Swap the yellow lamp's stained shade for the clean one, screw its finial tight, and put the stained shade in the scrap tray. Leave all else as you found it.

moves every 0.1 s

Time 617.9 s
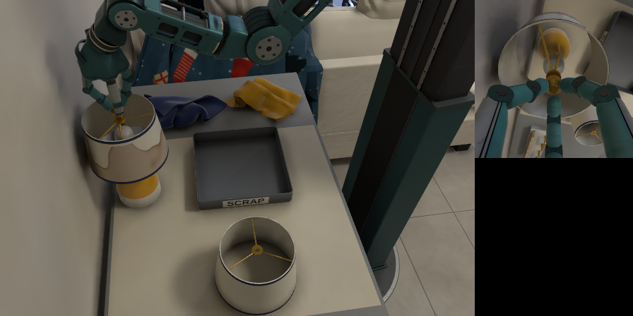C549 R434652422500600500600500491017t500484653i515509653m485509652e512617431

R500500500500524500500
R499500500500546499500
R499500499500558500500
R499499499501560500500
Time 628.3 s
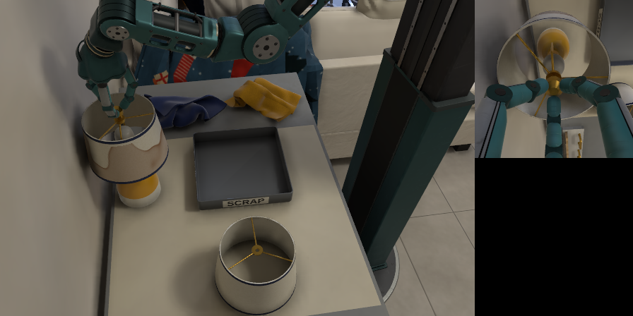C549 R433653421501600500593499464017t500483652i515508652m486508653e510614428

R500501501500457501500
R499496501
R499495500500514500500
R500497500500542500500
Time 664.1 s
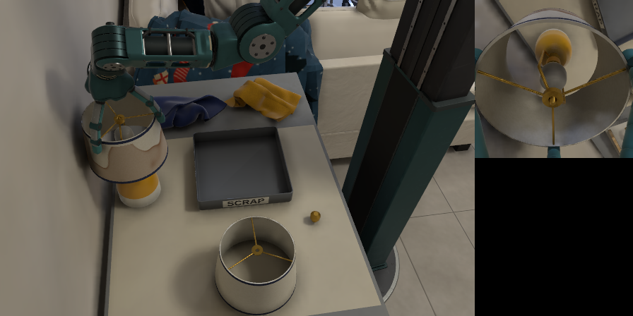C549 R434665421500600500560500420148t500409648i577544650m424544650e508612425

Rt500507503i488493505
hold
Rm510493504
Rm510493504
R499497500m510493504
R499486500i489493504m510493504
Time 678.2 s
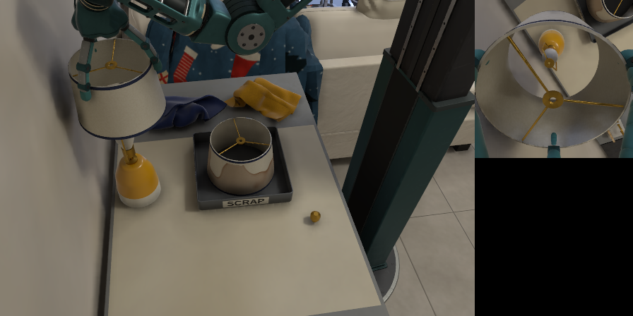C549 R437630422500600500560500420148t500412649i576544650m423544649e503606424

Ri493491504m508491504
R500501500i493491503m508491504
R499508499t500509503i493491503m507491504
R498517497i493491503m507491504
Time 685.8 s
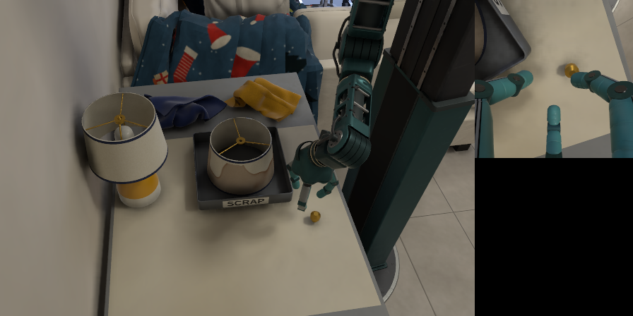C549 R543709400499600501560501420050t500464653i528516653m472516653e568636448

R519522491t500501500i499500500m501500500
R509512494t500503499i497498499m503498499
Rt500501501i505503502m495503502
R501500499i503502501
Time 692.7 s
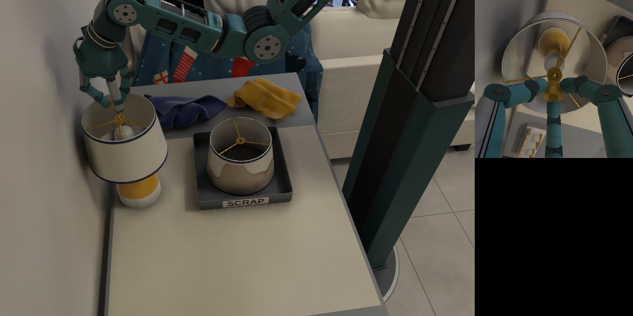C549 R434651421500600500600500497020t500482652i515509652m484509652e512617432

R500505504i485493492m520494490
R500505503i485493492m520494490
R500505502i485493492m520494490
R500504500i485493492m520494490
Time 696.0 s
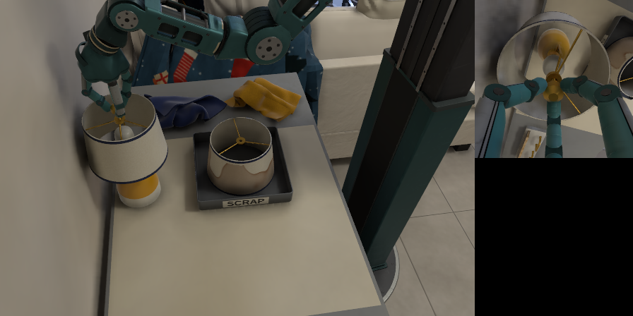C549 R434654422500600500600500497020t500481652i515509652m484509653e513618432

R501505501t501514493i483494491m520495490
R500504500t501514493i483494491m520495490
R500505500t501514493i483494491m520495490
R500505500t501514493i484494492m520495490
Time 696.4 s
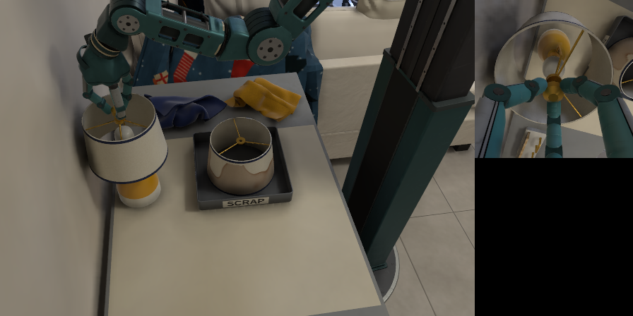C549 R434655422500600500600500497020t500482652i515509652m484509652e513618432

R501506500i486495494m520495491
R501499500i486495494m520495491
Ri485495493m520495490
Ri483494492m520495491
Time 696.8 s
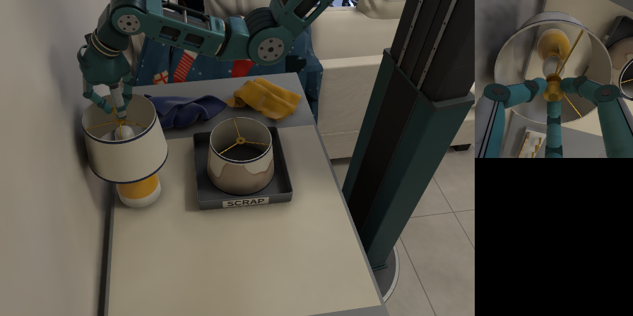C549 R434655422500600500600500497020t500481652i515509652m484509652e513618432

Ri483494492m520495491
R501500501t501514494i484494492m520495491
Rt501514494i483494492m520496491
R501501500500502500500t501514493i483494491m520496490
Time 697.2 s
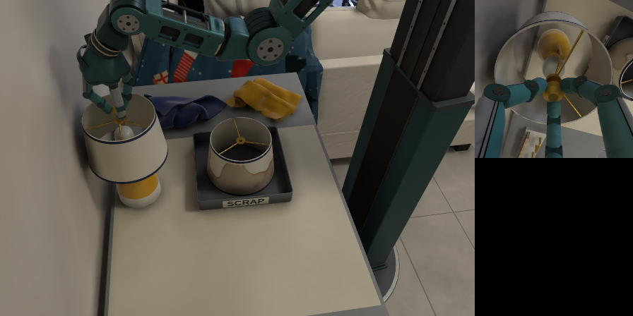C549 R434655422500600500600500497020t500481652i515509652m484509652e513618432

R501502500500505500500t501514493i483494491m520496490
R501502500500519499500t501514493i484494492m520496490
R501502500500539499500t501514494i486495494m520496491
R501502500500555499500t501514494i485495493m520496491
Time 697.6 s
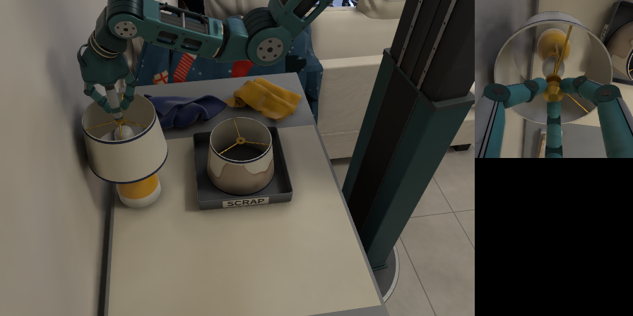C549 R434655422500600500595500470020t500481652i515509652m484509652e512617430

R501502500500561500500t501514494i484495493m520496491
R501502499501562500500t501514494i484494492m520496491
R501503499501561499500t501514494i484495493m520496491
R500503500501558499500t501514494i484495493m520496491
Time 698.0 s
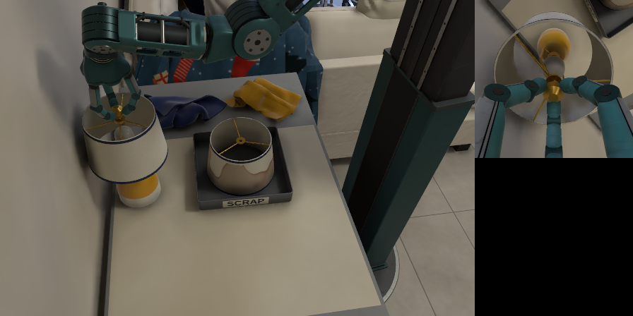C549 R434655422500600500540500408020t500482652i515509652m484509652e504607424

R500502500500553499500t501514494i485495493m520496491
R500502500500547499500i485495493m520496490
R500499501500531499500t501513494i485495493m520496491
R500496501t501513494i485495493m520496491
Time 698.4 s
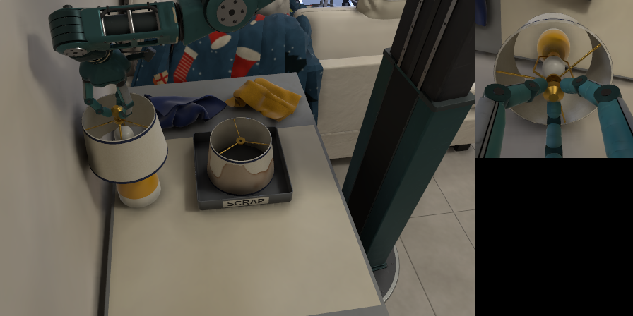C549 R434655421500600500478500402020t500482652i515509652m484509652e493592422

R500496501500503500500t501513494i484495493m520496491
Rt501513494i483494492m520496491
Rt501513494i483494492m520496491
Rt501513494i482494491m521496491
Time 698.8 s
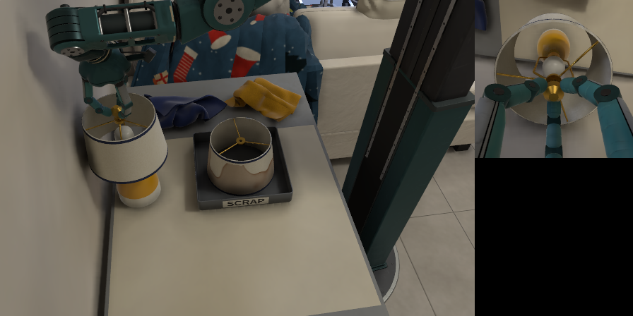C549 R434655421500600500476500403020t500482652i515509652m484509653e493592422

Rt501511495i486495493m516495493
R500498500t500504499i494498498m507499498
R501500500t500499500i501500500m499500500
Rt500499500m499501500
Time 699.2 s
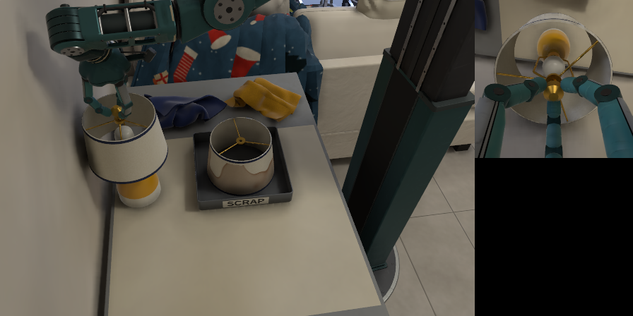C549 R434655421500600500476500403023t500480653i517510653m483510653e493591422

Rt500498499i501501499m498501499
Rt500498499i502501499m498501499
Rt500495500i505503500m496502500
R500500501m497502500
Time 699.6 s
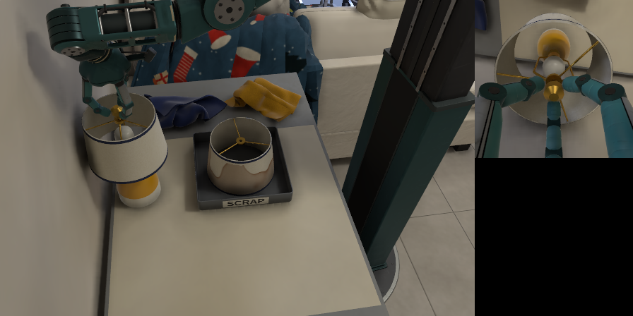C549 R434655422500600500476500403030t500477652i520511652m480512653e493591422

R500499501500499500500
R500497500500491500500
R501497499500480500500
R501494499500464500500
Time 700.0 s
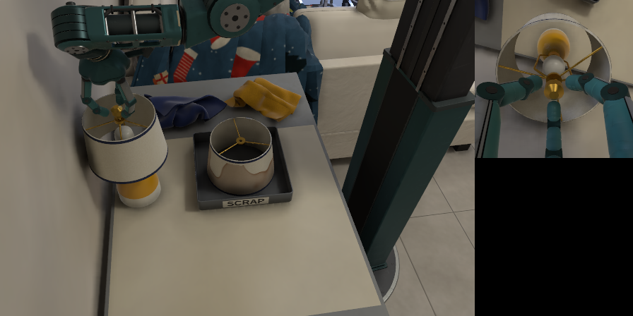C549 R434654422500600500494500400034t500475653i522513653m478513653e495595422

R501490500500453500500
R501491501501464500500
R501496501501484500500
hold
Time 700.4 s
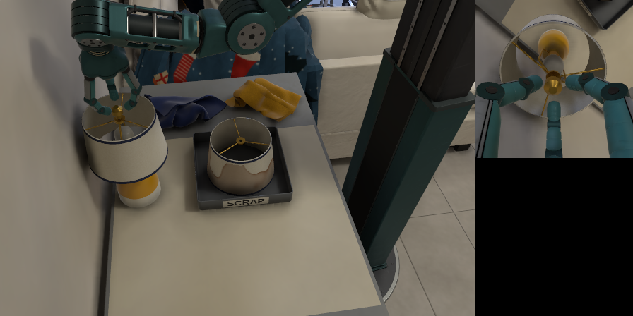C549 R434651422500600500535500406034t500475653i522513653m478513653e502605423

hold
hold
hold
R500500500500478500500t500505500i495497500m505497500
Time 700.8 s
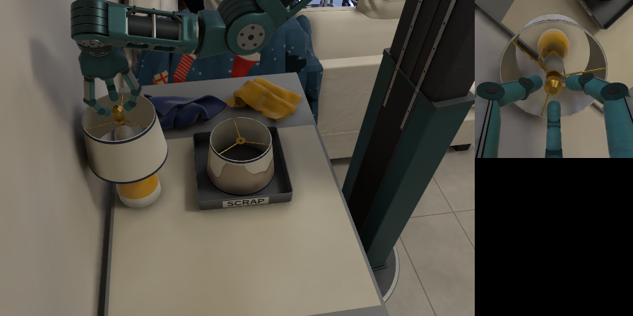C549 R434651421500600500536500407034t500475653i522513653m478513653e502605423

R500500500500456500500
R500500500500445500500t500505500
R500499501499445500500t500503500
R500499501499444500500t500508497i489494495m511494495
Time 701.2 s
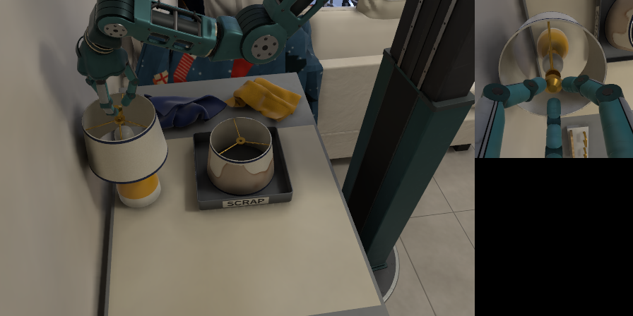C549 R434651421501600500591499458022t500481652i517510653m483510653e509614427

R500500501500448501500t500502500i498499500m502499500
R499500500500466501500t500507497i491495495m509495495
R500500500500486501500t500513493i484491490m516491490
Rt500499501i502501501m498501501
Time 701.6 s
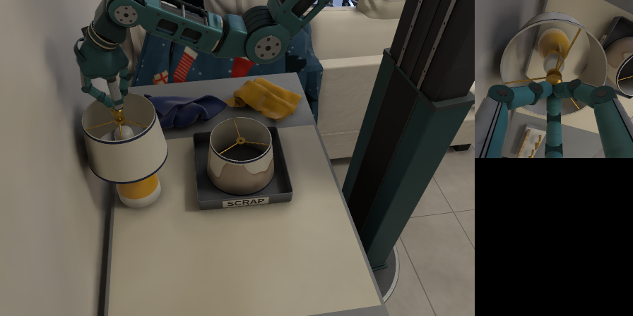C549 R434651421500600500600500497000t500491648i506504647m494504647e512617432

hold
Rm492505505
hold
R500500501i502501501
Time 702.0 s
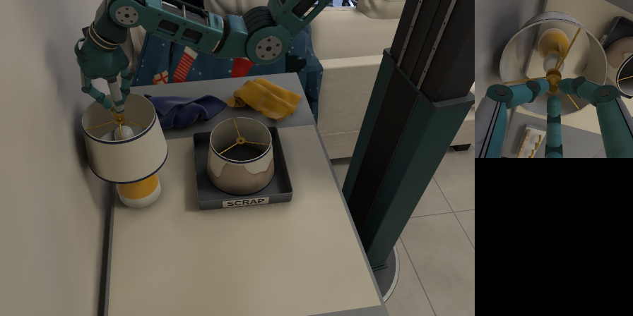C549 R434651421499600500600501497016t500484652i514508652m486508652e512617432

hold
hold
hold
R500506500
R499512501500504499500
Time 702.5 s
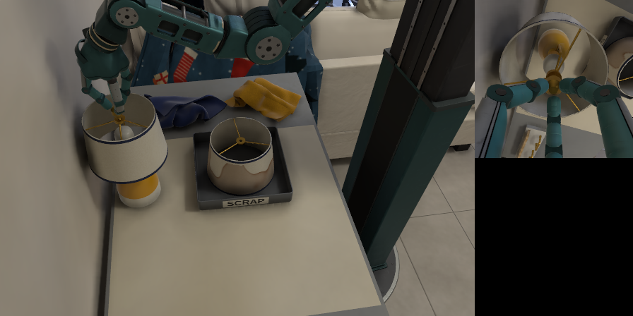C549 R434653422500600500600500497017t500484652i514508652m486508652e512617432

R499511501500525499500
R500507501500548499500
R500507500500561499500
R499507500501564499500t500499501
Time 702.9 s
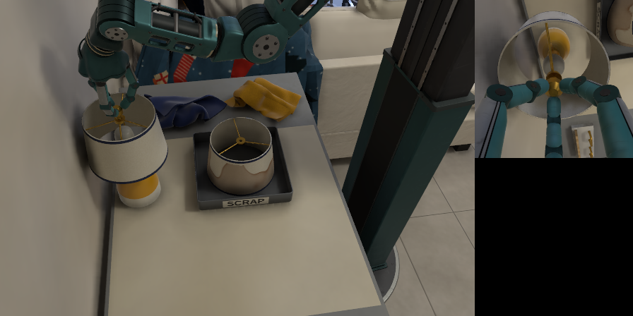C549 R434653422500600499577499436017t500484652i515508652m485508652e509614428

R499506500501564499500
R500506500501563499500t500498501
R500506500501558499500
R499506500501553499500t500498501
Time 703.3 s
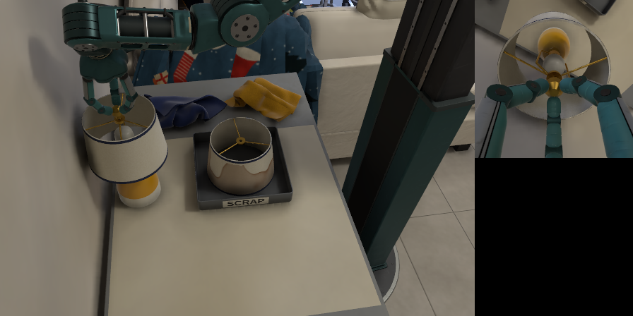C549 R433653422499600500504500400017t500484652i515509652m485509652e499601422

R499503501501542499500i499500501
R500498501500523499500
R500495501500497499500
R500496500500468499500
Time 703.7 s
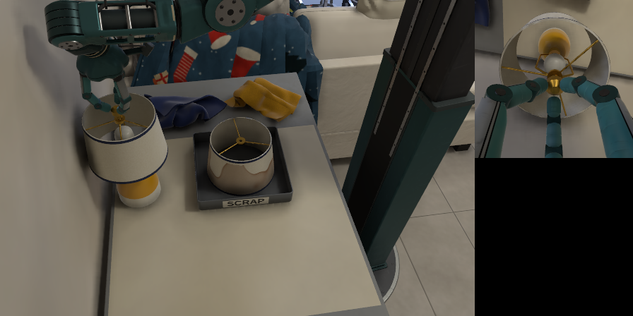C549 R433652422500600500485500401018t500482653i515509653m485509653e494592422

R501498499500448500500
R502499500500439500500t500501500i499500499
R502499500500438500500
R501500501500437500500
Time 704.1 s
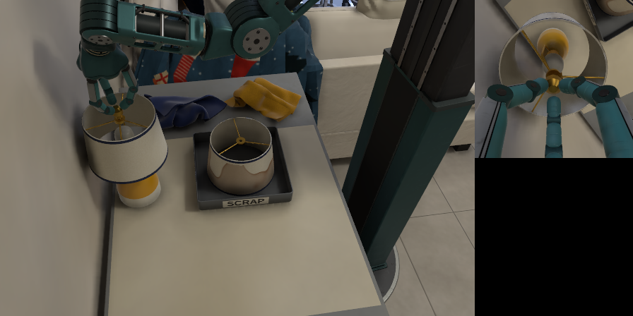C549 R434651421501600500565499424017t500483653i514508652m485509653e505608424

R500501501500437500500
R499501501500437501500
R500502501500446501500
R500507501499469501500
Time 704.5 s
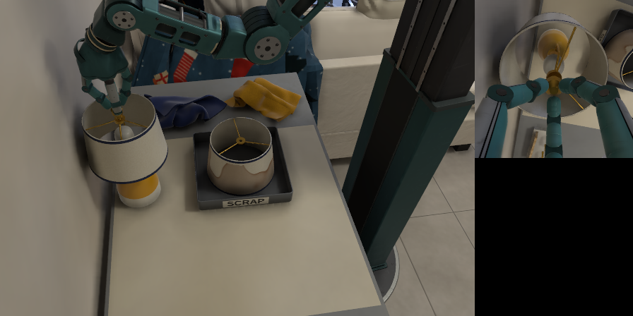C549 R433652422500600501600500493017t500483653i514508652m485509653e512616431

R500509500499499500500
R501507499500531499500
R501506499500552499500
R500506499500562499500i501500500
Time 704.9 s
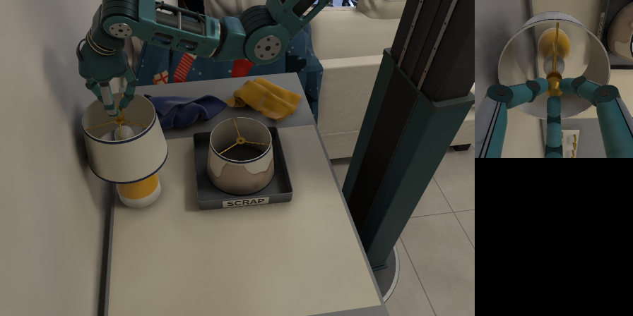C549 R433653422500600499587500450017t500483653i514508652m486508652e511615429

R500505500500565499500t500500499
R500505500501565499500
R500505500501563499500i500500501
R500505500501557499500i501500501
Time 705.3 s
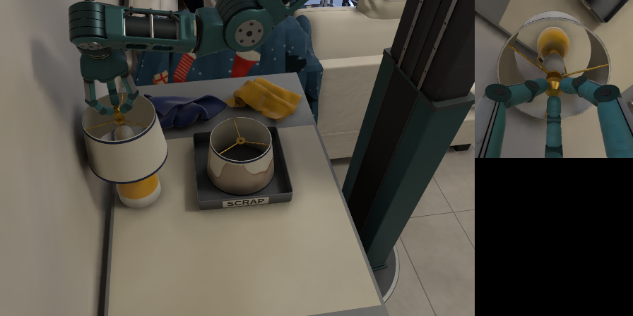C549 R433653421499600499517499401017t500482652i515509652m486508652e501604423

R500505500501551499500t500504498i496497498m504498498
R500501500501537499500t500506498i493496497m506497498
R500496501501518499500
R499495501501491499500m505497498
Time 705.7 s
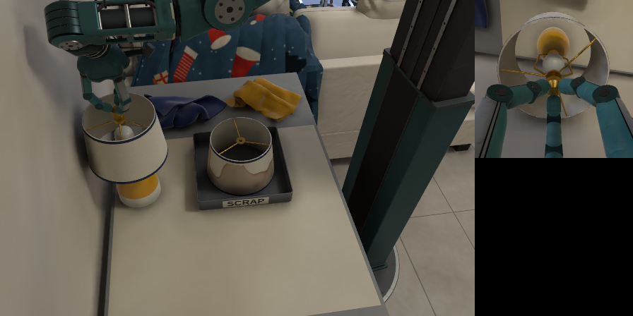C549 R433652421500600499478499403012t500486651i513508652m488507651e493592422

R500496501501464499500
R501498500500446500500t500502499i494496496m504497497
R502499501500439500500t500501500i496497498m502499499
R501500502501437501500t500499500i499500499m499500500
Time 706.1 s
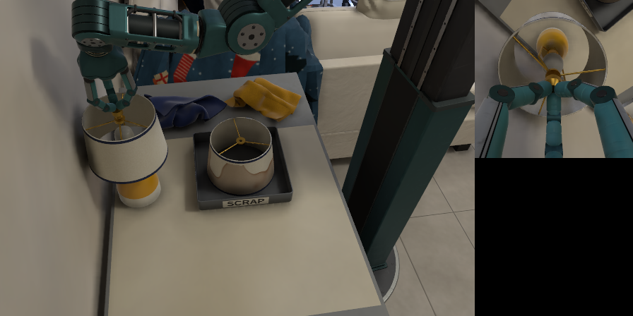C549 R434651421501600499550499413004t500488650i509505649m492505649e502605423

R500501502500437501500t500495502i506503503m493504503
R500501501500437501500t500495502
R500501500500437500500i505503503m494503503
R500503500500450501500
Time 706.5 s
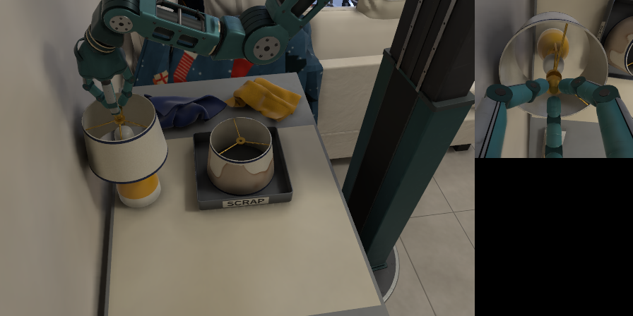C549 R433652421501600501599499484016t500484652i514508652m486508652e511616430

R500508501499474501500m499500501
R501510500499506500500
R501507500500537499500
R501506500500556499500
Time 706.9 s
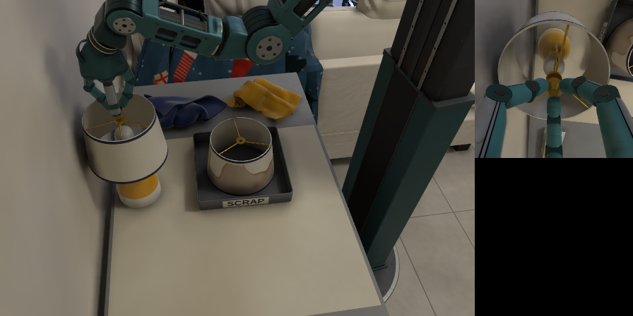C549 R434653422500600500594500466017t500483652i514508652m485509652e512616430

R500506500500563499500
R500506500501565499500
R500506500501565499500
R500506500501562499500
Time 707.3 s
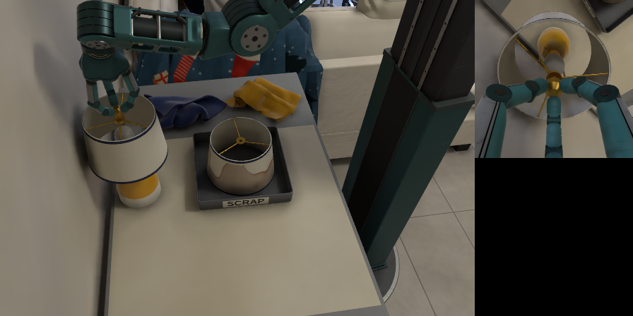C549 R433653422499600499533499405017t500483652i515508652m485508652e504607424

R500505500501556499500
R499505501501550498500
R499500501501533498500t500501501
R500495501501512499500i500500501m500500501
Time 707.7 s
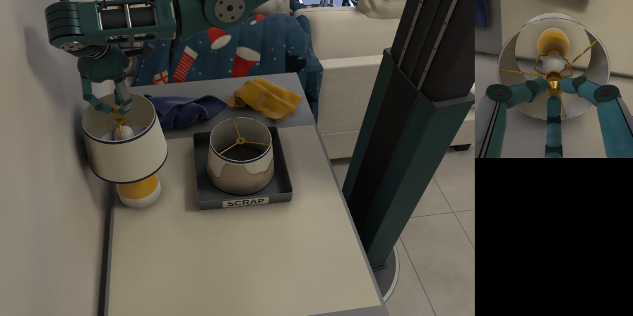C549 R433653422500600499477499403018t500483653i515509653m485509652e493591422

R499495500501484500500
R500497500500460500500
R502499500500445500500
R503499501500439500500t500500499i499500499
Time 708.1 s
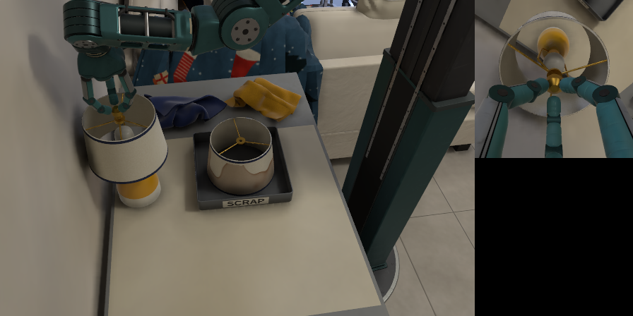C549 R433652421500600499534499406017t500484653i515509653m485508653e500602423

R502499501501437500500
R500500501500437501500
R500501501500437501500
R500501501500438500500
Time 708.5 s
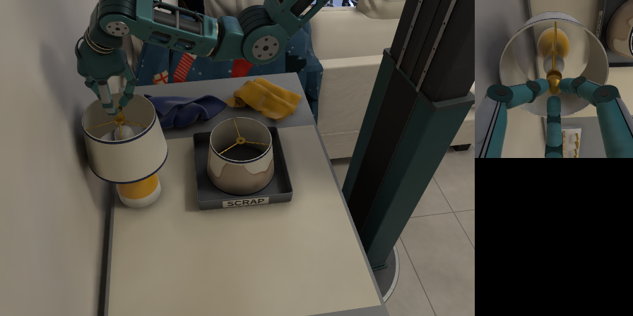C549 R433652421500600500594500467016t500484652i514508652m485508653e510615428

R500500501500455501500
R500499501500478501500
hold
hold
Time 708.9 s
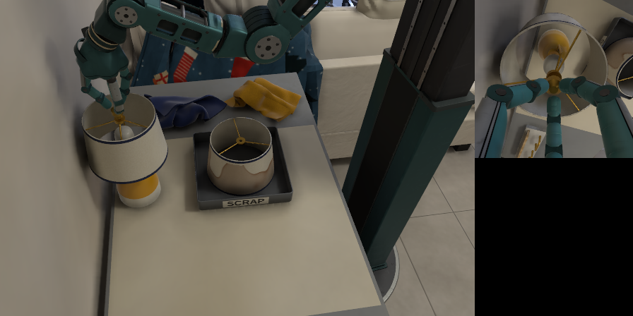C549 R433651422500600501600500497016t500484652i514508652m485508653e512617432

hold
hold
R501505501
R502510501499504500500
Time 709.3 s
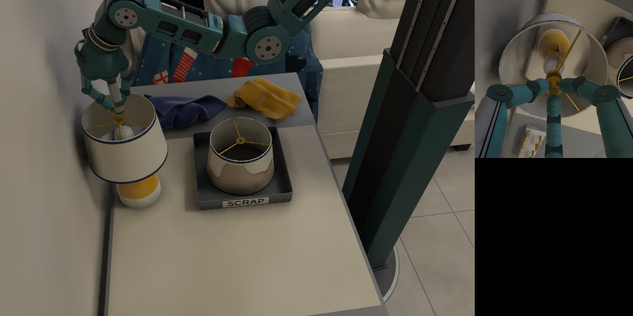C549 R434653422500600500600500496016t500484652i514508652m486508653e512617432

R502509501499525499500
R501506500500548499500t500499500
R500506500501561499500
R500506500501564499500m499500500
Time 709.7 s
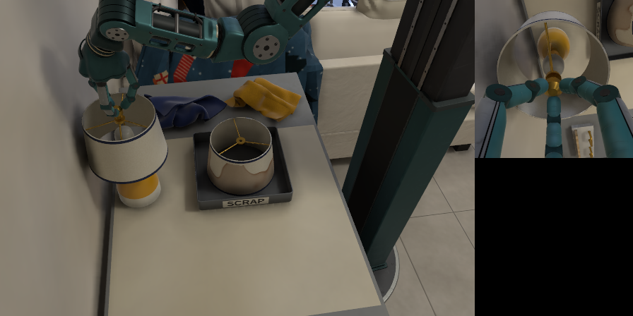C549 R434653421500600499577500436017t500483652i514508652m486508652e510614428

R500506500501564499500t500500501
R500505501501563499500
R500505501501560498500
R500505501501557498500
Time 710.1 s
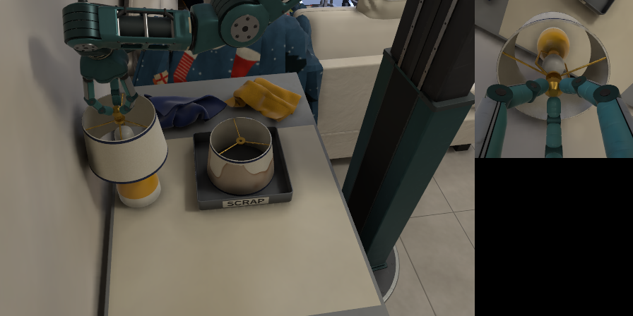C549 R434653421499600499502499400017t500484652i515509652m485508652e499601422

R500501501501541498500i500500501
R501496502501519499500
R500495501500489499500m500500501
R500497500500461500500
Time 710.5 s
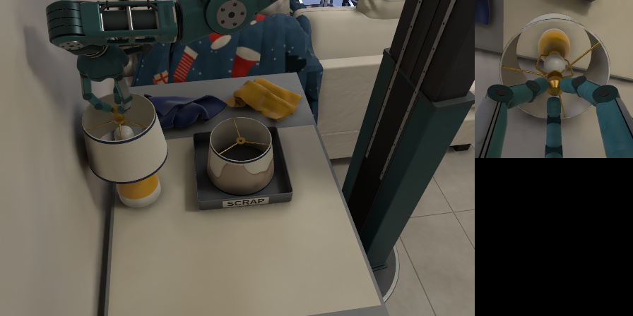C549 R433652422501600500491500400018t500483653i515509653m485509653e494594422

R501498499500444500500i499500499
R502499500500439500500
R501499501500437500500m501500499
R500501502500437500500
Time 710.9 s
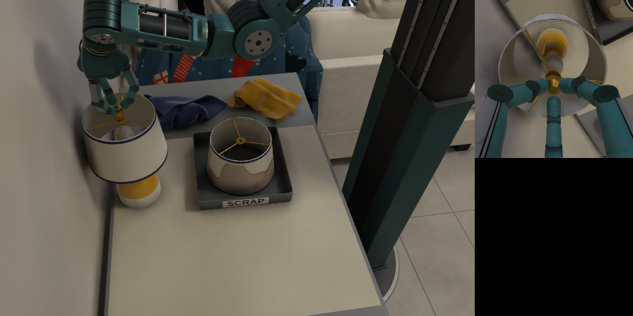C549 R434652422501600500570499428017t500483653i514508652m485508653e506609425

R500501502500437501500
R500500501499437501500
R500503500499452501500
R500508500500477501500
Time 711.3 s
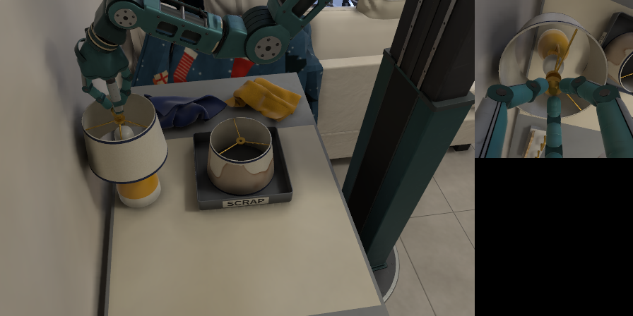C549 R434652422500600500600500495017t500483653i514508652m486508652e512617432

R501510499500509500500
R501507500500539499500
R501506500500558498500m499500501
R500506500500564499500t500500499
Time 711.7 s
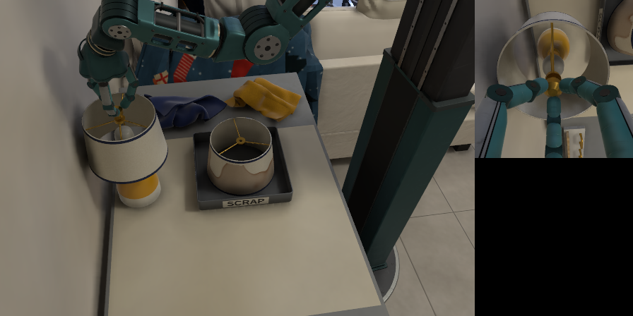C549 R434653422500600499583500444017t500483653i514508652m486508651e510615428

R500506500500565499500
R500506500501565499500m499501502
R500505500501561498500t500501500
R499505501501555498500
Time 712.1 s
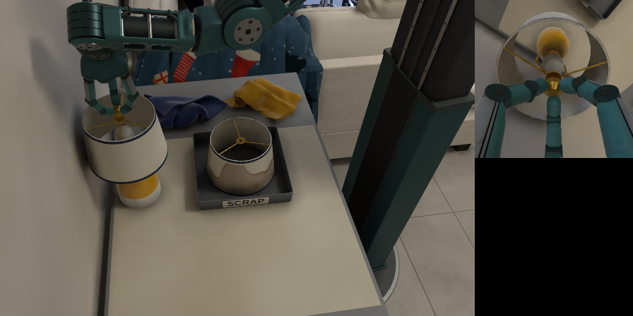C549 R434653421499600498512499401017t500483652i515509652m486508652e500603423

R499504502501548498500
R500500502502532499500m498501502
R501495502502510499500
R500495501501480499500t500501500
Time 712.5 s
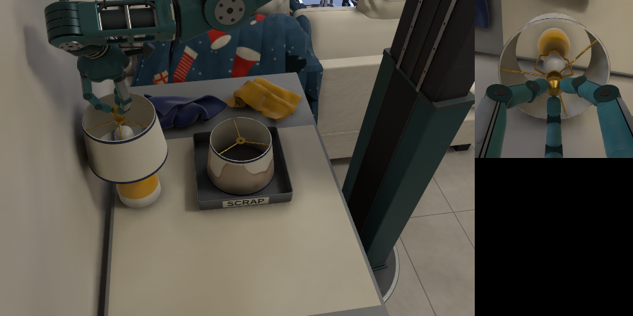C549 R433652422500600500480500402018t500484652i515509652m484509654e493592422

R501497500500455500500
R503499500500442500500m501500499
R503499501500438500500t500499500
R501500501500437500500
